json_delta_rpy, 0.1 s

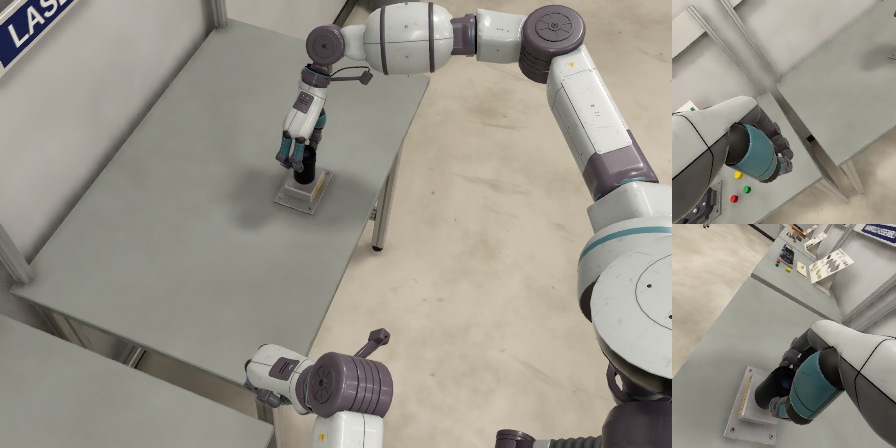R 752 -474 121, 0 0 -100, 32 95 0, 44, tips 22 26 153, 30 92 154, 6 89 154. L 618 111 233, 1 -1 -100, -98 22 -1, 0, tips 21 -51 153, 30 -66 154, 6 -64 154. Camera 479 463 1243, 11 -56 -82, -97 -25 4

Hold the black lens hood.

{"right": {"position": {"x": -0.3, "y": 0.1, "z": 0.3}, "rotation": {"roll": 0.0, "pitch": 0.0, "yaw": -5.8}, "grip": 0.24}, "left": {"position": {"x": 0.0, "y": -0.3, "z": 0.0}}}
